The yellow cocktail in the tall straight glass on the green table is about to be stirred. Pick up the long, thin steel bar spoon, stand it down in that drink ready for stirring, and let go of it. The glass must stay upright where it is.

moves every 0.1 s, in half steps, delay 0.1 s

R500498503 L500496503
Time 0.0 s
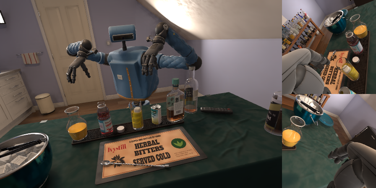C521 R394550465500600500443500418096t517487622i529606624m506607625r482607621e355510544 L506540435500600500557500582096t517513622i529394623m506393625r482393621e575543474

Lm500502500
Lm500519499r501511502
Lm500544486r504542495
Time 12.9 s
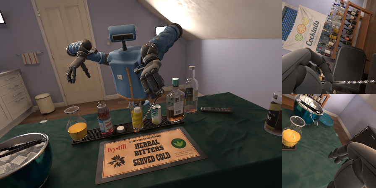C521 R394551465500600500443500418096t517487622i529606624m506607625r482607621e355510544 L508546357538579453542530585000t516463607i524449609m506455563r486457556e543496465

L496448501481528485500
L493448504481528485500
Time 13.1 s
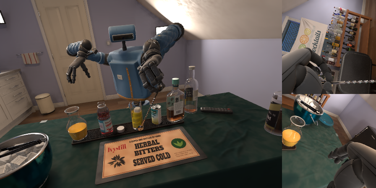C521 R394551465500600500443500418096t517487622i529606623m506607625r482607621e355510544 L508540356537574444553533578000t516463607i524449609m506455563r486457556e546496467

L490450507482528487500
L488450508482528490500
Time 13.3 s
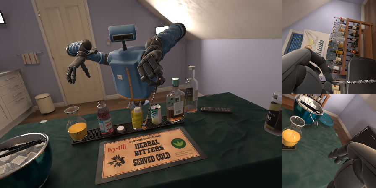C521 R394551465500600500443500418096t517487622i529606624m506607625r482607621e355510544 L507535356535567435563535569000t516463607i524449609m506455563r486457556e549496468

L488454511482528490500
L485454514482530490500
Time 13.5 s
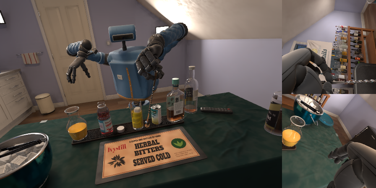C521 R394551465500600500443500418096t517487622i529606623m506607625r482607621e355510544 L506529356530561427572536559000t516463607i524449609m506455563r486457556e552496470

L484454518482530492500
L484456521482530495500
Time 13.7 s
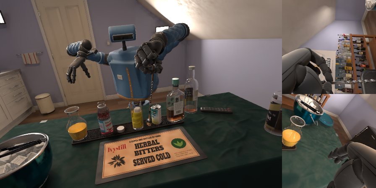C521 R394551465500600500443500418096t517487622i529606624m506607625r482607621e355510544 L504524357524554419580537548000t516463607i524449609m506455563r486457556e554497472

L484460521482532495500
L482462522483532494500
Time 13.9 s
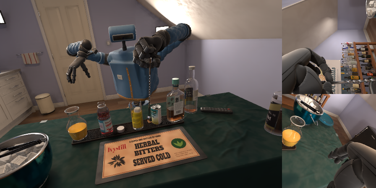C521 R394551465500600500443500418096t517487622i529606624m506607625r482607621e355510544 L502519359515548414585538536000t516463607i524449609m506455563r486457556e557498474

L481462526485532495500
L479464530484532498500
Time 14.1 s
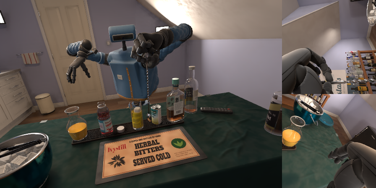C521 R394551465500600500443500418096t517487622i529606624m506607625r482607621e355510544 L499515360505542409590538522000t516463607i524449609m506455563r486457556e559498475

L481470532486534500500
L482472533489534502500e509514497
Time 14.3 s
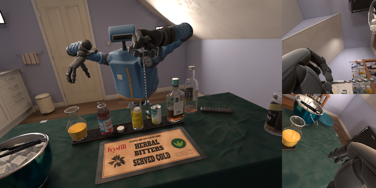C521 R394551465500600500443500418096t517487622i529606624m506607625r482607621e355510544 L497511363494536407592538509000t516463607i524449609m506455563r486457556e561498476

L480474535489534502500
L480478538489534502500
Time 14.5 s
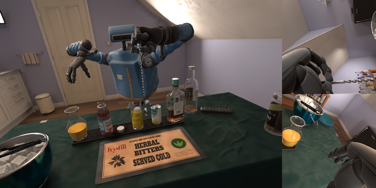C521 R394551465500600500443500418096t517487622i529606623m506607625r482607621e355510544 L494509367481532407592538495000t516463607i524449609m506455563r486457556e562499477

L482478539489534502500
L483480540491536503500
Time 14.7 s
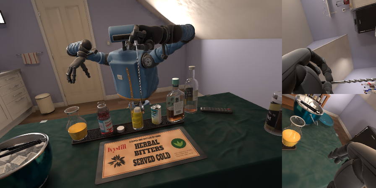C521 R394551465500600500443500418096t517487622i529606624m506607625r482607621e355510544 L491506370469528409590539481000t516463607i524449609m506455563r486457556e564501477

L483484540494536503500t504493497i499508494
L485488542496536504500
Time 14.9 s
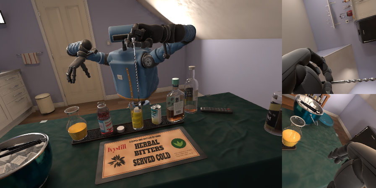C521 R394550465500600500443500418096t517487622i529606623m506607625r482607621e355510544 L489504375456524413586538467000t516463607i524449609m506455563r486457556e564503476

L486490543496536504500
L487492545494536503500
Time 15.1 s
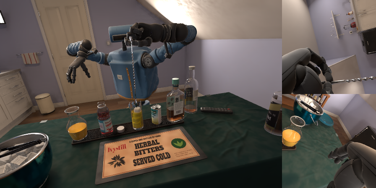C521 R394550465500600500443500418096t517487622i529606623m506607625r482607621e355510544 L487503379445522420580539455000t516463607i524449609m506455563r486457556e564504475

L487494545496536504500
L489496546497536503500
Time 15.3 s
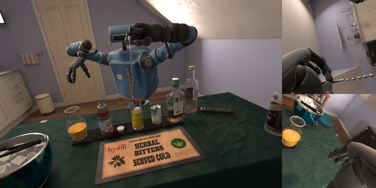C521 R394551465500600500443500418096t517487622i529606623m506607625r482607621e355510544 L485503384434520428573538443000t517463607i524449609m506455563r486457556e563505474

L489498546497536503500
L489498546498536504500
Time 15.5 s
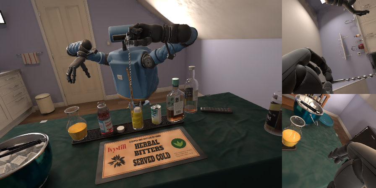C521 R394551465500600500443500418096t517487622i529606623m506607625r482607621e355510544 L483503389424518437564539434000t517463607i524449609m506455563r486457556e562506472

L491500546500536503500
L493502548500538500500
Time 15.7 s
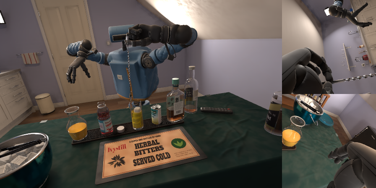C521 R394551465500600500443500418096t517487622i529606624m506607625r482607621e355510544 L482503394416516448554539425000t517463607i524449609m506455563r486457556e561507470

L493504548500538500500
L494504547499536501500
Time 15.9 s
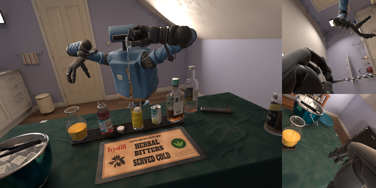C521 R394551465500600500443500418096t517487622i529606624m506607625r482607621e355510544 L481503400409516461542539418000t517463607i524449609m506455563r486457556e558507468

L494504547499534501500
L496506539500530500500
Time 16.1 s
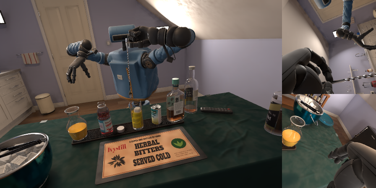C521 R394551465500600500443500418096t517487622i529606624m506607625r482607621e355510544 L480504405405515474530539413000t517463607i524449609m506455563r486457556e556507466

L496504531500522500500
L498500518500512500500
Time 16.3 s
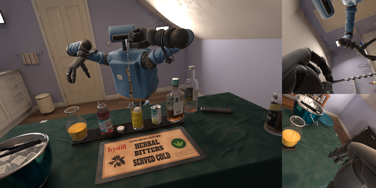C521 R394551465500600500443500418096t517487622i529606623m506607625r482607621e355510544 L480505409402515485520539410000t517463607i524449609m506455563r486457556e554508464

hold
hold
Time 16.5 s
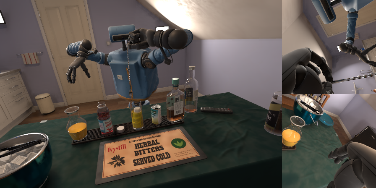C521 R394551465500600500443500418096t517487622i529606624m506607625r482607621e355510544 L480506411402515490515539409000t517463607i524449609m506455563r486457556e553508463

hold
L506506492
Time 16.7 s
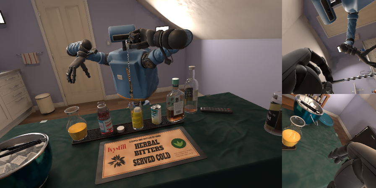C521 R394550465500600500443500418096t517487622i529606623m506607625r482607621e355510544 L480505411402515491515539409000t517463607i524449609m506455563r486457556e553508463

L510516482
L507526488
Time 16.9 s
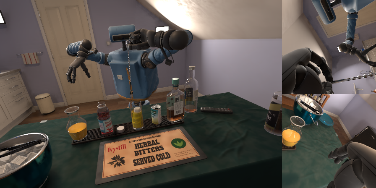C521 R394550465500600500443500418096t517487622i529606624m506607625r482607621e355510544 L481507410402515491515539409000t517463607i524449609m506455563r486457556e552508462

L501530499
L496532507
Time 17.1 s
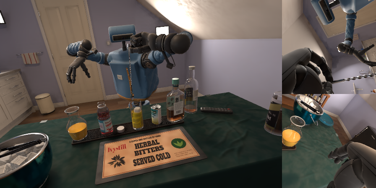C521 R394551465500600500443500418096t517487622i529606624m506607625r482607621e355510544 L481510408402515491515539409000t517463607i524449609m506455563r486457556e551509461

L493534510499500499500
L491534511
